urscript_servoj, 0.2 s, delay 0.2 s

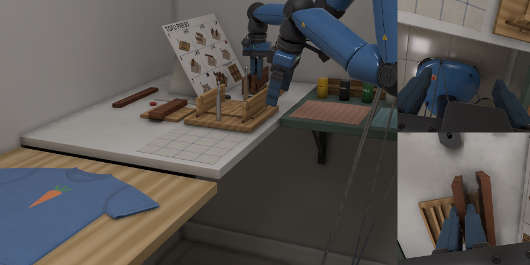R joints 25 34 55 0 -88 60, 576 -449 72, 0 0 -100, 100 9 0, 11. L joints -31 -21 135 0 -97 33, 318 77 155, 26 -14 -96, 3 -99 16, 94. Torso joints 789. Base. Camera -119 1388 506, 43 -85 -32, -89 -45 -1
servoj([0.4394, 0.5872, 0.9561, 0.0011, -1.5432, 1.0426]) # right
rq_move(225) # right
servoj([-0.5331, -0.3670, 2.3632, -0.0074, -1.6969, 0.5792]) # left
rq_move(0) # left
set_torso([0.789])
set_base([0.000, 0.000, 0.0000])

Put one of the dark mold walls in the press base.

servoj([0.3537, 0.4586, 1.3678, 0.0012, -1.6945, 1.0197]) # right
rq_move(255) # right
servoj([-0.5310, -0.3674, 2.3632, -0.0063, -1.6962, 0.5775]) # left
set_base([0.000, 0.000, -0.0002])
